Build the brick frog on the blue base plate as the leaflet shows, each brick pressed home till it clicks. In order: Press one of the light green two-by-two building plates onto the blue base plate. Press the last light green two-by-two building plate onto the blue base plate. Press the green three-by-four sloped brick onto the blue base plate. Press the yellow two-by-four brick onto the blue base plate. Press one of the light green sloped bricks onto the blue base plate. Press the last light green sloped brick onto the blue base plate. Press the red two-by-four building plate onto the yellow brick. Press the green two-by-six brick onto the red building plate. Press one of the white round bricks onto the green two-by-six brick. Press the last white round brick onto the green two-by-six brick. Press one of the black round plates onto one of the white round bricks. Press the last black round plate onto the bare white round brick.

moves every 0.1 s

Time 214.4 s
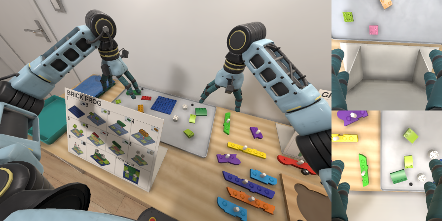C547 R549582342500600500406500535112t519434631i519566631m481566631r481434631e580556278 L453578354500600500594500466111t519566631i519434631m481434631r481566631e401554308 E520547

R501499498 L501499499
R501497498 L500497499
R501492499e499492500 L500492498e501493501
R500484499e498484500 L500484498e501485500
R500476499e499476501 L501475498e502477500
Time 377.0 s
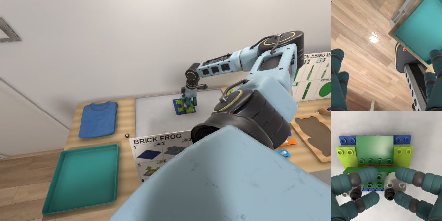C555 R532650373500600500517500401018t519483609i519517609m481517609r481483609e577548333 L366575237500600500567500574111t519566631i519434631m481434631r481566631e389552172 E452555

R500490498
R500485498m500501501
R501480498m500499500
R502474499
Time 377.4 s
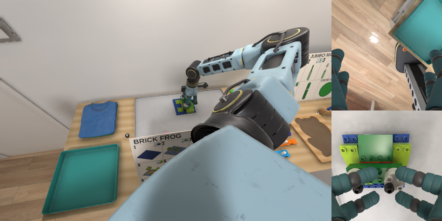C555 R532646373500600500517500402019t519483609i519517609m481518610r481483609e578546332 L366575237500600500567500574111t519566631i519434631m481434631r481566631e389552172 E452555

R507467500t500494500i500506500m500505500r500494500
R517460503t500489503i500511503m500510503r500489503e511474486
R530456505
R543461507r500494503
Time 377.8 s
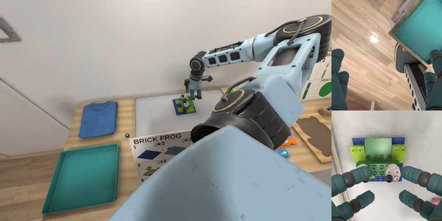C555 R536635373500600500517500401036t519474612i519526611m481525611r481474611e581537328 L366575237500600500567500574111t519566631i519434631m481434631r481566631e389552172 E452555

R550468508
R551476508
R546481509
R537485507
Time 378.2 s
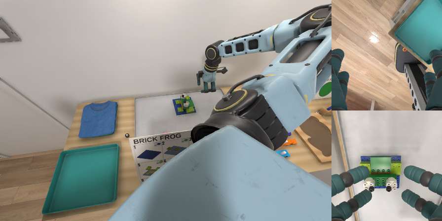C555 R552625377500600500517500401040t519472612i519528612m481528612r481472613e585528322 L366575237500600500567500574111t519566631i519434631m481434631r481566631e389552172 E452555

R528489505
R517493502
hold
hold
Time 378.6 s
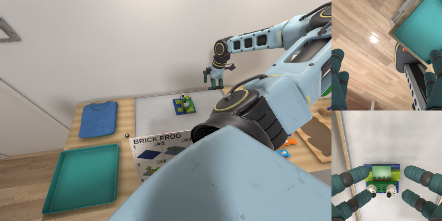C555 R559623378500600500517500401040t519472612i519528612m481528612r481472613e586527319 L366575237500600500567500574111t519566631i519434631m481434631r481566631e389552172 E452555

hold
hold
hold
hold
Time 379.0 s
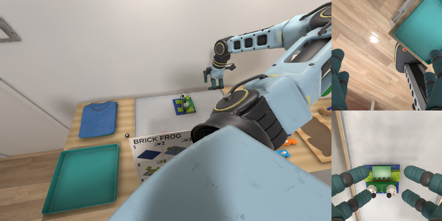C555 R559623378500600500517500401040t519472612i519528612m481528612r481472613e586527319 L366575237500600500567500574111t519566631i519434631m481434631r481566631e389552172 E452555

hold
hold
hold
hold
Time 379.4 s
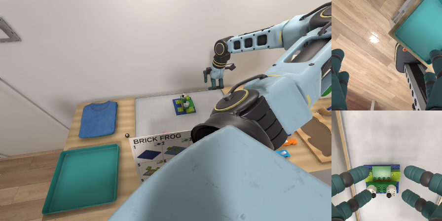C555 R559623378500600500517500401040t519472612i519528612m481528612r481472613e586527319 L366575237500600500567500574111t519566631i519434631m481434631r481566631e389552172 E452555

done
